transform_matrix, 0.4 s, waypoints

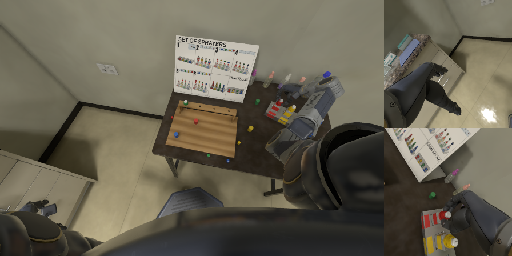R 486 -570 103, 0 0 -100, 100 6 0, 21, tips 15 27 124, 24 62 125, 7 66 125, -10 40 66, -22 39 60. L 180 430 165, 0 0 -100, -77 -64 0, 96, tips 15 12 123, 21 -106 124, 4 -106 125, -13 -107 122, -28 -104 102. Base. Camera 95 -15 744, 46 -10 -88, -21 -98 0
right matrix: -0.062 0.998 -0.002 0.486 0.998 0.062 0.002 -0.570 0.002 -0.002 -1.000 0.103; gripper: 0.021; thumb: 0.015 0.027 0.124; index: 0.024 0.062 0.125; middle: 0.007 0.066 0.125; ring: -0.010 0.040 0.066; little: -0.022 0.039 0.060
left matrix: 0.644 -0.765 -0.001 0.180 -0.765 -0.644 -0.001 0.430 0.000 0.001 -1.000 0.165; gripper: 0.096; thumb: 0.015 0.012 0.123; index: 0.021 -0.106 0.124; middle: 0.004 -0.106 0.125; ring: -0.013 -0.107 0.122; little: -0.028 -0.104 0.102
base: 0.000 0.000 0.000

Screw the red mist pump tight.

right matrix: 0.627 0.779 -0.003 0.486 0.779 -0.627 0.004 -0.567 0.002 -0.005 -1.000 0.102; gripper: 0.002; thumb: 0.016 0.035 0.123; index: 0.023 0.057 0.125; middle: 0.006 0.060 0.124; ring: -0.010 0.041 0.065; little: -0.021 0.039 0.059
left matrix: 0.644 -0.765 0.000 0.179 -0.765 -0.644 -0.002 0.430 0.001 0.001 -1.000 0.165
